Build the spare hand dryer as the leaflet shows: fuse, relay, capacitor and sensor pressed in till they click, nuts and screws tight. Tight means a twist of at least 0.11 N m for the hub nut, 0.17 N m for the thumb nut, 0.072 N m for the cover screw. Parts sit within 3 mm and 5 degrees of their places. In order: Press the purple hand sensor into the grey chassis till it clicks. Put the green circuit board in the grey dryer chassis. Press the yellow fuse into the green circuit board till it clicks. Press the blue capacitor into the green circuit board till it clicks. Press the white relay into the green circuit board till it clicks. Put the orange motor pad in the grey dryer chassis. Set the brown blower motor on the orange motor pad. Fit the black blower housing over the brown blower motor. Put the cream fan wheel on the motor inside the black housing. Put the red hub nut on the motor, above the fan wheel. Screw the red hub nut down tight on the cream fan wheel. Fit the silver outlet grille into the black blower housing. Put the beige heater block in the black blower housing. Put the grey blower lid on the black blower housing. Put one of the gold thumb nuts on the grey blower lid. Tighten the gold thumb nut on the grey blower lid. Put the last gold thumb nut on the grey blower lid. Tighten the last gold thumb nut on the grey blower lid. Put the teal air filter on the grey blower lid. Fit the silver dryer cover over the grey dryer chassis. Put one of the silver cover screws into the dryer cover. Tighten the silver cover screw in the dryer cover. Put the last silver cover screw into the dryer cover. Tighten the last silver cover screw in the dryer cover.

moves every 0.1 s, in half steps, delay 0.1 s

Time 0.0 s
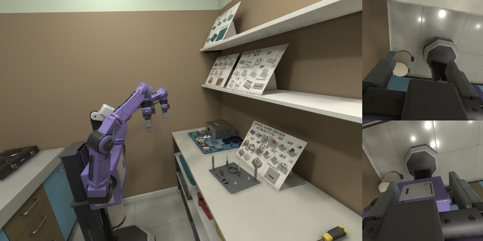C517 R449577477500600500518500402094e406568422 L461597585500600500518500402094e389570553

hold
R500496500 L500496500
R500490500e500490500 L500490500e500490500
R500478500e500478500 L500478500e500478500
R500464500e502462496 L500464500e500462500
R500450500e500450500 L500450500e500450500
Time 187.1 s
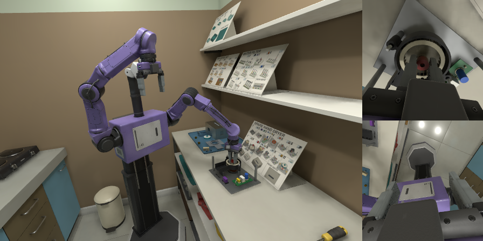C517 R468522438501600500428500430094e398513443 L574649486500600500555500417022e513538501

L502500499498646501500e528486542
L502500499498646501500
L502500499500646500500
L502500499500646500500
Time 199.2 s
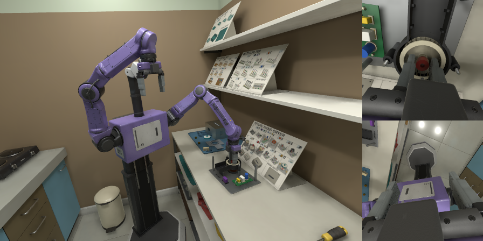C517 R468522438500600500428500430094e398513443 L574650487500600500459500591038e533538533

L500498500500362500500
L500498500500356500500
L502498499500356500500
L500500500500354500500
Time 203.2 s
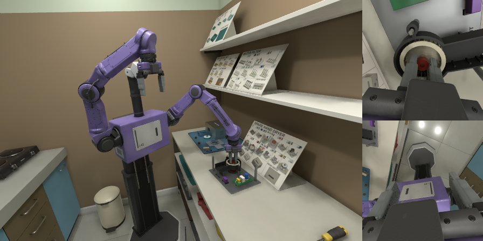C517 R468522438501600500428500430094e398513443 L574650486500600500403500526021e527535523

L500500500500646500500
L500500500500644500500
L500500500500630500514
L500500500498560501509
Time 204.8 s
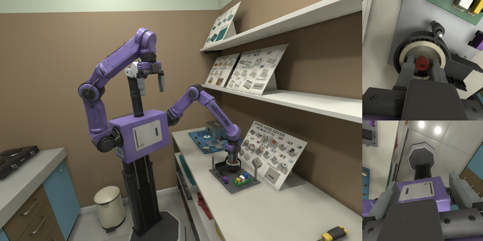C517 R468522438501600500428500430094e398513443 L574650486500600500428500431030e520535511

L501500502498356501500
L500500500498356501500
L500500500500356500500
L500500500500354500500e469518451
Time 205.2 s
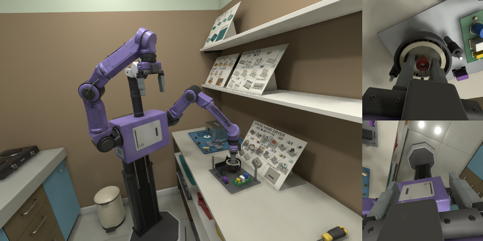C517 R468522438500600500428500430094e398513443 L574650486500600500497500400030e516537504

L500500500500354500500
L500498500500354500500
L499500498500356500500
L500500500500356500500
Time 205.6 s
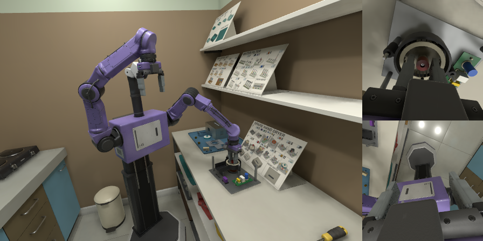C517 R468522438501600500428500430094e398513443 L574650487500600500568500426030e512540498

L502500499500362500500
L500500500500398500500
L500500500500440500500
hold
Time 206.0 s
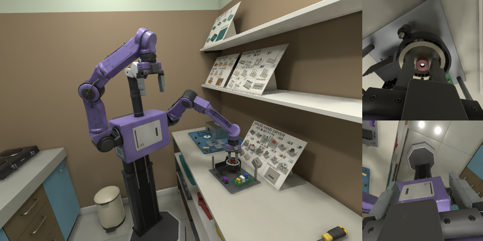C517 R468522438501600500428500430094e398513443 L574650486500600500598500480030e509542494

hold
L500500500500498500500
hold
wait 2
L500504500500542500492
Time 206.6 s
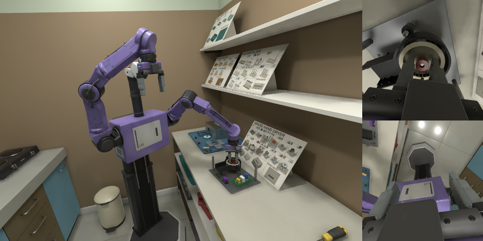C517 R468522438501600500428500430094e398513443 L574650486500600500598500482030e509542494

L498506501500586500500
L500506500500622500500
L500504500500638500492
L500504500500642500500
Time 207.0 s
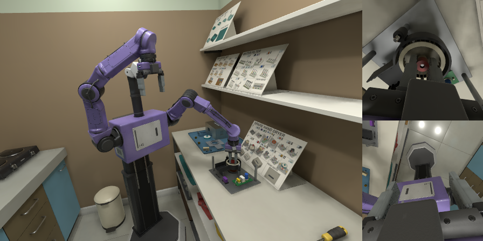C517 R468522438501600500428500430094e398513443 L574650486500600500583500444022e512540497

L500504500500644500500
L500504500500644500500
L500504500500644500492
L500504500500644500500
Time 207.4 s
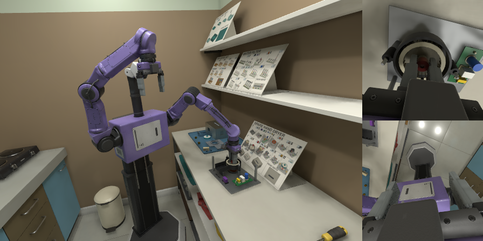C517 R468522438501600500428500430094e398513443 L574651486500600500511500401021e516537504

L500504500500646500500e530490545
L500504500500646500500
L500504500500646500500
L500502500500644500500
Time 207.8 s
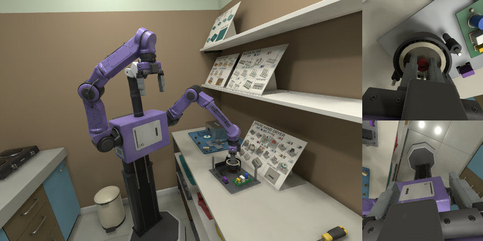C517 R468522438501600500428500430094e398513443 L574651486501600500447500415021e521536511

L500502500501644502500
L500502500501644502500
L500502500500644500500
L500502500500644500500
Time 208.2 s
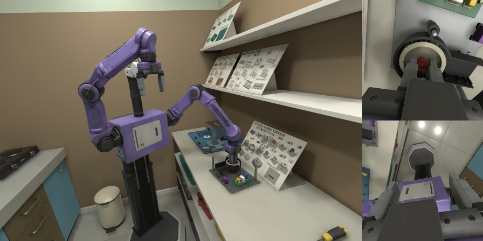C517 R468522438501600500428500430094e398513443 L574651486500600500403500476021e526536519

L500502500500638500500
L500502500500602500500
L500502503500560500500
hold
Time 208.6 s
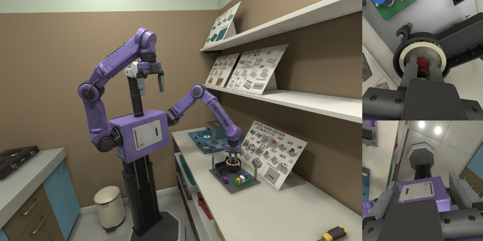C517 R468522438501600500428500430094e398513443 L574651486500600500409500542021e530537527

hold
hold
hold
L501502502500544500500
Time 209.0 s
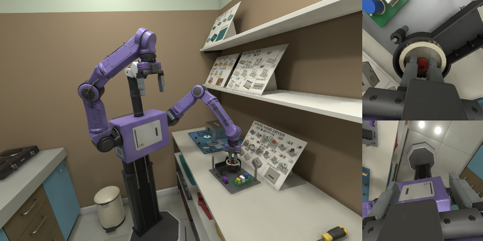C517 R468522438501600500428500430094e398513443 L574651486500600500412500548021e530537527

L501502502500580500500
L503502500500580500500
L502502499500554500500
hold
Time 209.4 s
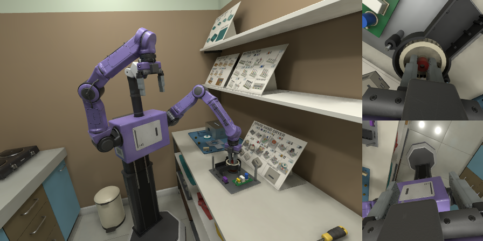C517 R468522438501600500428500430094e398513443 L574651487500600500432500574021e532538532

hold
hold
hold
L500502500500522500500
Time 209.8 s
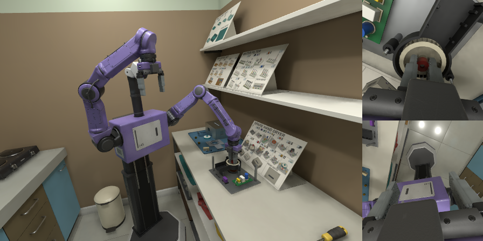C517 R468522438501600500428500430094e398513443 L574651487500600500437500578021e533539532

L500502500500542500500
L500502500500542500500
L500502500500528500500
hold
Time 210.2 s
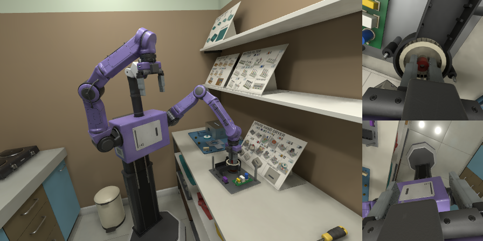C517 R468522438501600500428500430094e398513443 L574651486500600500452500587021e534539534

hold
hold
hold
L498498501500460500514
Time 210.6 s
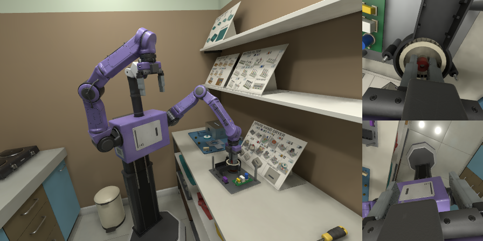C517 R468522438501600500428500430094e398513443 L574651486500600500454500589021e534540534

L498496501500418500510
L500494500500380500500
L499494498500366500500
L500496500500360500500
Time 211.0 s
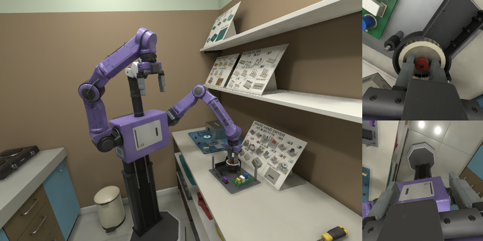C517 R468522438500600500428500430094e398513443 L574650486500600500417500556031e531537529

L500498500500360500500
L501500502500360500500
L502500499500360500500
L502500499500360500500e464498440
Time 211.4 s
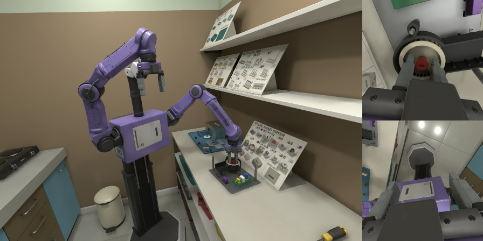C517 R468522438500600500428500430094e398513443 L574650487500600500401500485031e526535520

L502498499500358500500
L500498500500358500500
L500498500500360500500
L500500500500360500500
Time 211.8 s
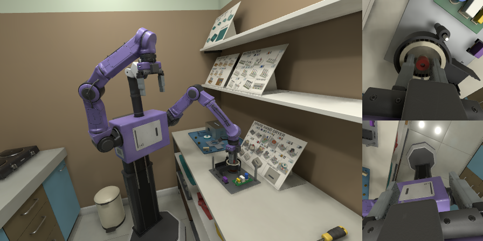C517 R468522438501600500428500430094e398513443 L574650486500600500438500421031e520535511

L500500500500360500500
L500500500500360500500
L499500498500366500500
L499500498500402500500
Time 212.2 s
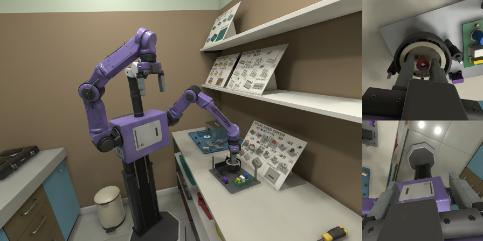C517 R468522438501600500428500430094e398513443 L574650486500600500508500400031e516537504

L500500500500448500492
L500504500500520500500
L501506502500580500492
L501508502500622500500e525492534
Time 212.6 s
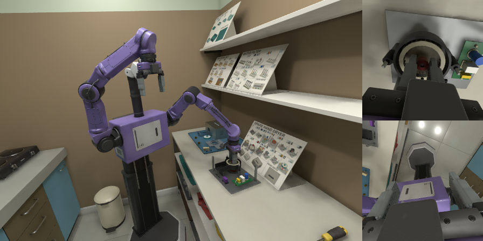C517 R468522438501600500428500430094e398513443 L574650486500600500509500400022e516537503

L500508500498642501492e530492542
L500508500498650501500
L500508500500652500500
L500508500500654500500
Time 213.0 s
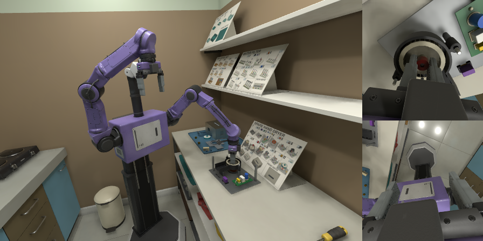C517 R468522438501600500428500430094e398513443 L574650487500600500445500417022e520536510

L500508500500654500500
L500508500500654500500
L500508500500654500500
L500508500500654500500
